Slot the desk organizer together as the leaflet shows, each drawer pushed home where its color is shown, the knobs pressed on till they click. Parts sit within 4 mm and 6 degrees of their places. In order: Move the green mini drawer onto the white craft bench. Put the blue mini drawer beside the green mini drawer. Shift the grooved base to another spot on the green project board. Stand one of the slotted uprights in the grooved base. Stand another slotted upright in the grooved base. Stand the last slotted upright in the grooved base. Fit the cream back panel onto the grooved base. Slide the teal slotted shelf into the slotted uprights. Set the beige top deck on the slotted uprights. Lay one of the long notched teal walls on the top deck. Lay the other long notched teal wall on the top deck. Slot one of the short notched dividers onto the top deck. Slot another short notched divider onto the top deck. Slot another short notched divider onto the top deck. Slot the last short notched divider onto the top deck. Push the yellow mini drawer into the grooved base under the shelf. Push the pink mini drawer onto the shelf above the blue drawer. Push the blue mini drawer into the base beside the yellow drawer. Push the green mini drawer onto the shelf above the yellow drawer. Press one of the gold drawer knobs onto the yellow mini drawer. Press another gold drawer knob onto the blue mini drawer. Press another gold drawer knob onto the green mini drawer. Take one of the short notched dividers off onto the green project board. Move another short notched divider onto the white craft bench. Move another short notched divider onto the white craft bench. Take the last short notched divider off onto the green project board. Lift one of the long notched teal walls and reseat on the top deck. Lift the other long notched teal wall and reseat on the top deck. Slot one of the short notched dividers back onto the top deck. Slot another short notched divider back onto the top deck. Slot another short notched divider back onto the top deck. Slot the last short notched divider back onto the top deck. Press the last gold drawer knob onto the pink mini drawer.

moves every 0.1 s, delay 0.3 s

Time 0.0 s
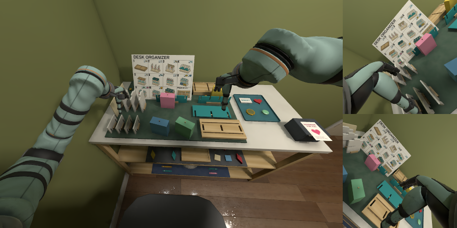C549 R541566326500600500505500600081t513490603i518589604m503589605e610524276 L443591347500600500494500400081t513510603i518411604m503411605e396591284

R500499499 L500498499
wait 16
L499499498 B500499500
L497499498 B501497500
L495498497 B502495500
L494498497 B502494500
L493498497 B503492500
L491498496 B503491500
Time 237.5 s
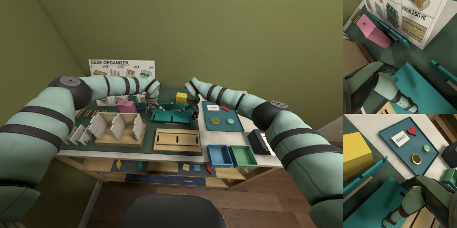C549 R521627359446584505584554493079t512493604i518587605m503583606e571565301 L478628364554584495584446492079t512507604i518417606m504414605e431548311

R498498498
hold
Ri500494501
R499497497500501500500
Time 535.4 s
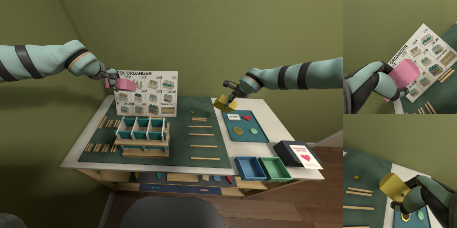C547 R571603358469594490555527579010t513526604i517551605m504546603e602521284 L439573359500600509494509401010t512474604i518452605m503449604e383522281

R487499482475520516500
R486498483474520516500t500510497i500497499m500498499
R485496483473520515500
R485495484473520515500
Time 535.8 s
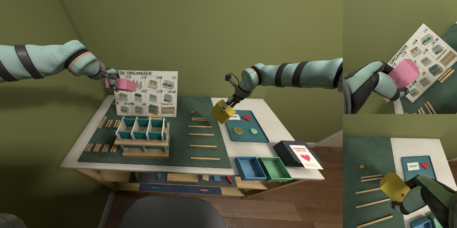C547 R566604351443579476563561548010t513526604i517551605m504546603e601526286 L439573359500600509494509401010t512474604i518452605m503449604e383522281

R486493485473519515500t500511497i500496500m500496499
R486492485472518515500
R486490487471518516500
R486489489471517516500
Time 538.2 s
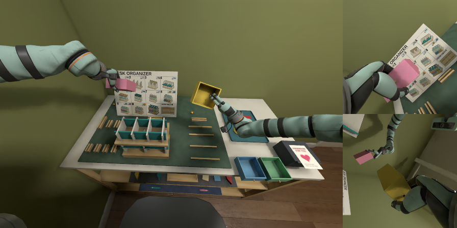C547 R547584353459493591449419471006t512528604i518550605m504545603e611553282 L439573359500600509494509401010t513473604i518452605m503450603e383522281

R510515502475519516500e497499502
R510516499476519515500t501510497i500496499m500496499e496499504
R509516498478518512500 Lt501490497i500503498m500501500
R508514498481516510500
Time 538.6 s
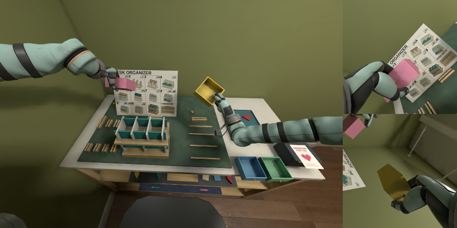C547 R552591357485523596471406518006t513529604i518549604m504545603e612553281 L439573358500600509494509401010t513473604i518452605m503450603e383522281

R506510498485514508500
R505508497488511506500
R504506496490508505500
R503504496493506503500
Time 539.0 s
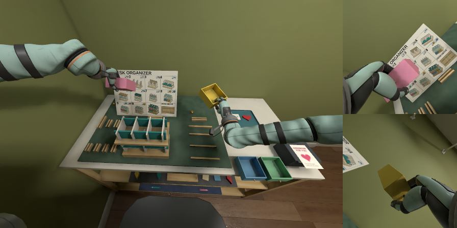C547 R557600357502552585500415552006t513528604i518549604m504544603e610552283 L439573359500600509494509401010t513473604i518452604m503450603e383522281

hold
hold
R500499499500500500500
hold
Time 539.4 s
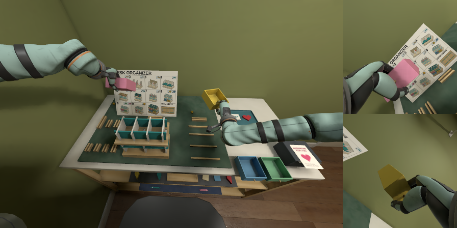C547 R559603356507564576513423563006t513528604i518549604m504544603e609551284 L439573358500600509494509401009t513473603i518452604m503450603e383522281

hold
hold
R500498499
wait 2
R500498499
L501498499
L502498501 B498501500
R501498499 L502498502 B497502500
L502498502 B496503500
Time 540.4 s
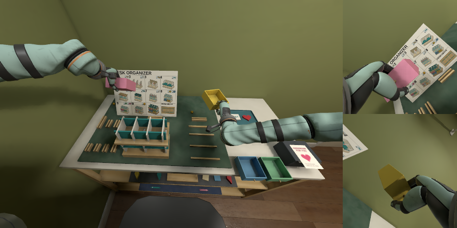C547 R559604356508565575514425564006t513528604i518549604m504544603e609551284 L439573358500600509494509401009t513473603i518452604m503450603e383522281

L503498503 B495503500
L504499504 B494504500
L505498506501500500500 B492505500
L505498508t500491497i500502500m501502500 B491505500
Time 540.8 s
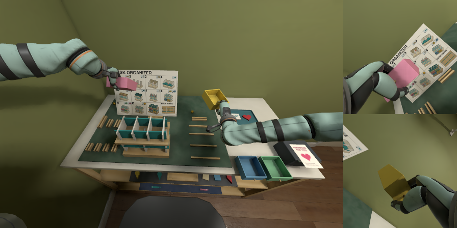C547 R559604356508565575515425564006t513528604i518549604m504544603e609551283 L440573360500600509494509401009t513473603i518452604m503450603e384522282

L506498507 B491506500
L506498508 B490506500
L507499510 B489507500
L508498510 B488507500
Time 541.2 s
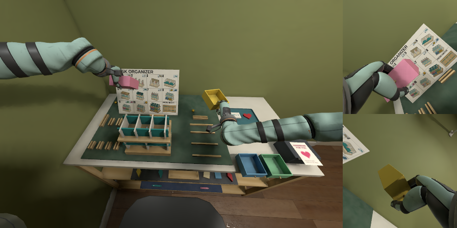C547 R559604356508565575514425564006t513528604i518549604m504544603e609551283 L442573363500600509494509401009t513473603i518452604m503450603e386522285

L507498510 B488508500
L508498511 B487508500
L508498512 B487508500
L509498512 B487508500
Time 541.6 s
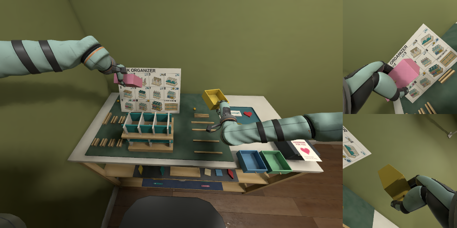C547 R559604356508565575514425564006t513528604i518549604m504544603e609551283 L446573368500600509494509401010t512473603i518451604m504449603e390522289

L509498512 B486509500
L509498513 B486509500
L509498512 B486509500
L509498512 B486509500
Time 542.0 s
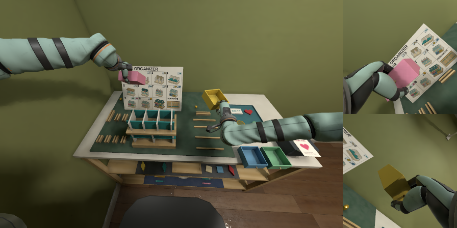C547 R559604356508565575514425564006t513528604i518549604m504544603e609551284 L449573373500600509494509401010t512473603i518451604m504450603e395523294

L509498512 B486509500
L508498512 B486508500
L508499511 B487508500
L509499510 B488508500
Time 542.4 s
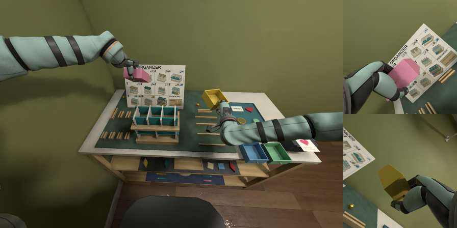C547 R559604356508565575514425564006t513528604i518549604m504544603e609551284 L454573379500600509494509401010t512473603i518451604m504450603e401524298

L508498511 B488507500
L507498511t502491497 B488507500
Rt501512497 L507498509 B489507500
L506498507 B490506500
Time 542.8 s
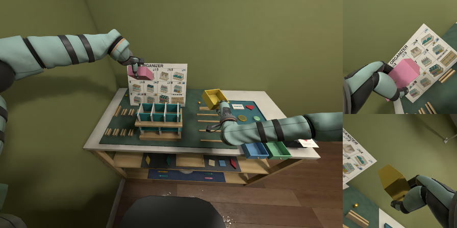C547 R559604356508565575515425564006t513528604i518549604m504544603e609551284 L457573385500600509494509401010t512473603i518451604m504450603e406525302

L505498507 B491506500
L505499507 B492505500
L504499506 B493504500
L504498504 B494504500
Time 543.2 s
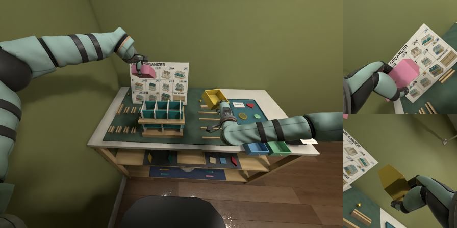C547 R559604356508565575514425564006t513528604i518549604m504544603e609551284 L461573390500600509494509401009t513473603i518451604m504450603e412526304

L503498503 B495503500
L502498502 B496502500
L502498501
hold
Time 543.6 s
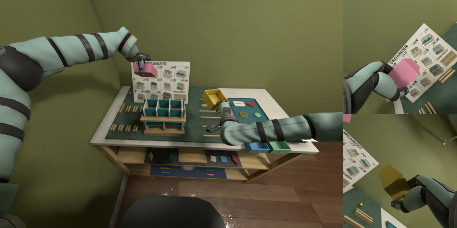C547 R559604356508565575515425564006t513528604i518549604m503544603e609551284 L462573393500600509494509401009t513473603i518451604m504450603e415528306

hold
hold
hold
hold
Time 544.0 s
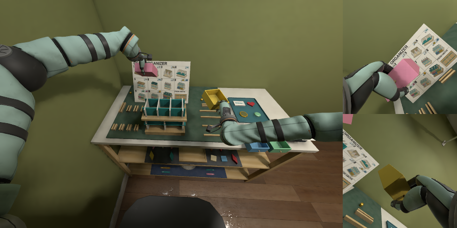C547 R559604356508565575514424564006t513528605i518549604m503544603e609551284 L463573394500600509494509401009t513473603i518451604m504450603e417528307

R498500495
R497504493500501499500
R496508489499503499500 Lt502491498m499503499
R494512484498504499500
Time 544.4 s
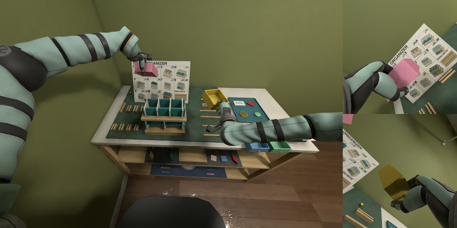C547 R559604356508565575515425564006t513528605i518549604m503544603e609551283 L463573394500600509494509401009t513473603i518451604m504450603e417528306

R491516479498504498500
R489520476498505498500
R487523473498505498500
R487524471498506497500e480522511
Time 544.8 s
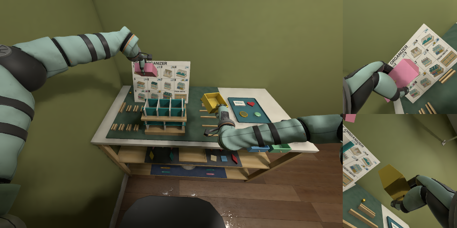C547 R558608351512566574516425565006t513528605i518549604m503544603e608554285 L463573394500600509494509401010t514473603i518451604m503450603e417528306

R486523471498506497500e476522512
R484522472497506497500e476526510
R482521473497506497500e479535503
R480520474498506498500e485546491
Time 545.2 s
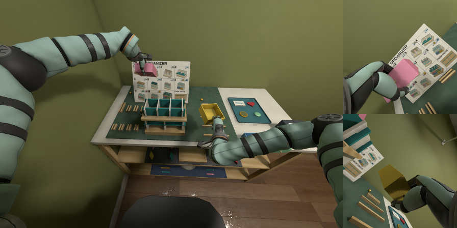C547 R553618340519568570519427566005t513528605i518549604m503544603e601564289 L463573394500600509494509401010t514473604i518451604m503450603e417528306

R477519474498506498500e489559476 Lt500490497m500502499
R474518474497506498500e488569462
R473515477498506497500e482566457
R473513482499505497500e475555459
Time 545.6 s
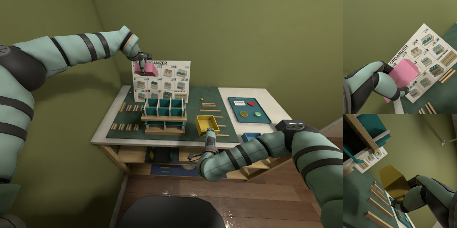C547 R545628328528570566522429567005t513529605i518549604m503544603e593579289 L463573394500600509494509401010t514473604i518451604m503450603e417528306

R471510487499503498500e470542466
R469506492499502499500e467532472
R469503497500502499500e465524478
R469502500e465518483
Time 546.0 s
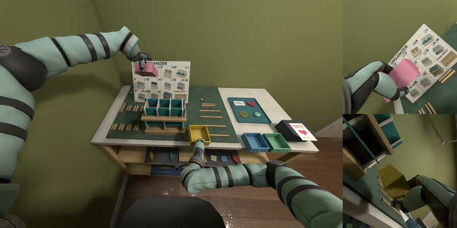C547 R533636320537572559526431568005t513529605i518549604m503544603e584608272 L463573394500600509494509401010t513473604i518451604m503450603e417528307

R469501501501500499500e465514485
R469500501500500499500e464510487
R470499501500500500500e466504494
R471500501500500500500
